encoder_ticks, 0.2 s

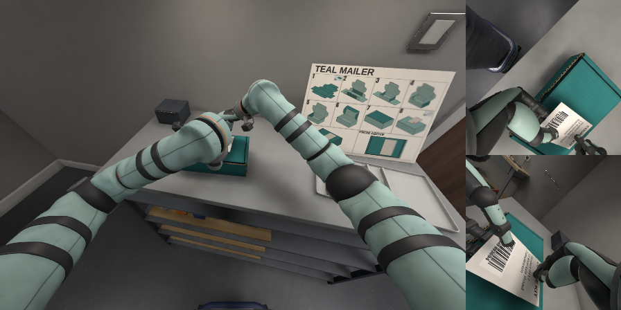R joints 82 23 -32 68 92 -85 8, 647 33 924, 6 12 -99, 46 88 14, 0, tips 11 42 102, 17 37 103, 3 39 104. L joints 76 31 -43 113 97 -139 -62, 556 44 933, 92 -13 -38, 37 -6 93, 12, tips 12 -17 104, 18 -41 105, 3 -42 105. Torso joints 155. Base. Head 0 31. Camera 212 0 1268, 70 0 -72, 0 -100 0
2983,2306,1683,2826,3090,1085,2140,0,11,42,102,17,37,103,3,39,104,2908,2397,1562,3334,3150,465,1345,12,12,-17,104,18,-41,105,3,-42,105,155,0,0,2048,2047,2406

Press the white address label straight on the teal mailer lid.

2982,2306,1683,2826,3090,1085,2139,0,18,72,79,15,16,89,5,28,97,2908,2403,1557,3344,3156,463,1355,11,12,-18,104,18,-41,105,3,-42,105,155,0,0,2048,2046,2406
